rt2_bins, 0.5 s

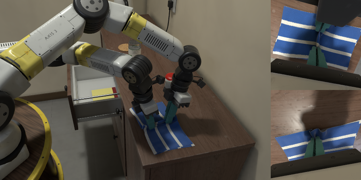R 556 -453 241, -17 12 -98, -59 -81 0, 3. L 494 -411 242, 18 -13 -98, -59 -81 0, 3. Camera -87 -698 884, 68 42 -60, 52 -85 0

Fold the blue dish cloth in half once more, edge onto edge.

0 127 129 128 129 129 128 188 129 127 128 128 128 128 192
